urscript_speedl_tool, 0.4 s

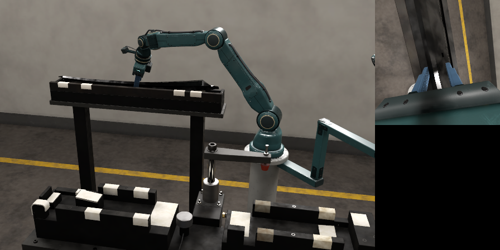R -215 573 1815, -22 90 37, 15 -35 93, 41. Camera 622, 0 40 92, 100 -1 0

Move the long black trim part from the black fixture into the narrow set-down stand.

speedl(in_tool([-0.001, -0.002, 0.001, 0.01, 0.00, 0.00]), a=5)
rq_move(162)
